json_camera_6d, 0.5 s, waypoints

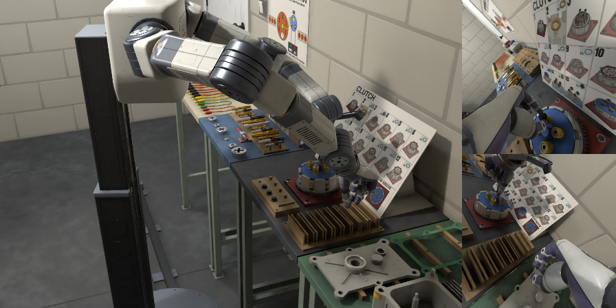R 309 120 1318, 3 88 47, 72 -34 60, 10, tips 15 34 124, 23 59 125, 6 59 126, -10 40 66, -21 39 59. L 288 0 1637, 3 89 46, 2 46 -89, 4, tips 15 -33 125, 16 -60 126, 6 -44 74, -10 -40 66, -21 -39 60. Base. Camera 1746, -2 -89 -46
{"right": {"position": [0.309, 0.120, 1.318], "rotation": [-0.689, -0.321, 0.649, 0.724, -0.341, 0.600], "gripper": 0.010, "thumb": [0.015, 0.034, 0.124], "index": [0.023, 0.059, 0.125], "middle": [0.006, 0.059, 0.126], "ring": [-0.010, 0.040, 0.066], "little": [-0.021, 0.039, 0.059]}, "left": {"position": [0.288, 0.000, 1.637], "rotation": [0.999, -0.032, 0.005, 0.019, 0.458, -0.889], "gripper": 0.004, "thumb": [0.015, -0.033, 0.125], "index": [0.016, -0.060, 0.126], "middle": [0.006, -0.044, 0.074], "ring": [-0.010, -0.040, 0.066], "little": [-0.021, -0.039, 0.060]}, "base": [0.000, 0.000, 0.000]}

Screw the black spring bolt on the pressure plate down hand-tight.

{"right": {"position": [0.309, 0.119, 1.318], "rotation": [-0.689, -0.321, 0.650, 0.724, -0.341, 0.600], "gripper": 0.010, "thumb": [0.016, 0.035, 0.124], "index": [0.023, 0.059, 0.125], "middle": [0.006, 0.059, 0.126], "ring": [-0.010, 0.040, 0.066], "little": [-0.021, 0.039, 0.059]}, "left": {"position": [0.289, 0.000, 1.637], "rotation": [0.765, 0.280, -0.580, -0.644, 0.364, -0.673], "gripper": 0.000, "thumb": [0.017, -0.053, 0.118], "index": [0.019, -0.038, 0.118], "middle": [0.006, -0.044, 0.070], "ring": [-0.010, -0.040, 0.063], "little": [-0.020, -0.039, 0.056]}, "base": [0.000, 0.000, 0.000]}
